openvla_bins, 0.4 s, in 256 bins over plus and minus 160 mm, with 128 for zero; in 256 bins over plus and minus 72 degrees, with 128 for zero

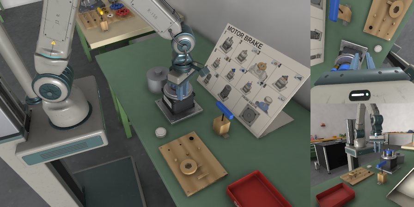R 100 -33 834, 8 71 70, -64 57 -51, 21. Base. Camera 737, -8 -71 -70

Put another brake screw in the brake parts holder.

106 68 153 133 174 173 48 128 128 128
